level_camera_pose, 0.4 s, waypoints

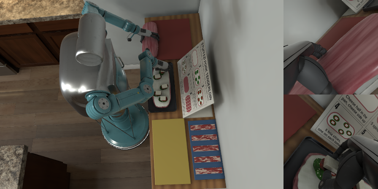R 9 1463 781, 0 100 0, 99 0 -13, 16, tips 17 25 107, 17 67 109, 6 45 63. L -74 1505 1064, 28 96 -3, -96 28 5, 96, tips 16 21 118, 22 -111 121, 2 -106 122. Base. Camera 2367, -9 92 38, 100 9 0
R502866445500600500599500487016t500500500i500500500m500500500 L481876516528596497404528505096t500500500i500500500m500500500 B500500500

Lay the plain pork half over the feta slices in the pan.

R502868446500600499599500487001t500506498i501493497 L481876516527596497404528505096t499496502i500503501m501512501 B500499500
